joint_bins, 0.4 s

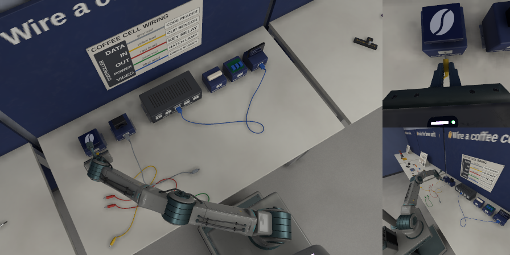R joints -56 64 -31 51 5 44 44, 680 478 49, 55 0 -84, 0 -100 0, 10. Torso joints 431. Base. Camera 122 312 1441, 32 -17 -93, -49 -87 -1

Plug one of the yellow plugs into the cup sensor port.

134 135 129 113 128 133 127 0 128 128 128 128
